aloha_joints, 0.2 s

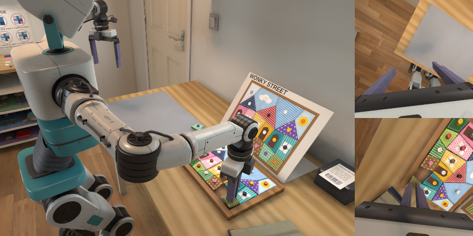R joints 71 90 -78 90 -90 83 -109, 367 -570 832, -1 0 -100, 94 33 -1, 13. L joints 117 66 -84 121 -64 109 -89, 332 280 1045, 0 0 -100, 50 -87 0, 128. Torso joints 305. Base. Camera -94 -908 1451, 50 69 -52, 81 -59 0
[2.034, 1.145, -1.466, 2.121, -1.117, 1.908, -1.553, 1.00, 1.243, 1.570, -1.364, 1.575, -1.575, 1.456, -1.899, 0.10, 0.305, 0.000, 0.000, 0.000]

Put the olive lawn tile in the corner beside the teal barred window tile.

[2.034, 1.145, -1.466, 2.121, -1.117, 1.908, -1.553, 1.00, 1.242, 1.568, -1.365, 1.575, -1.575, 1.453, -1.904, 0.00, 0.305, 0.000, 0.000, 0.000]
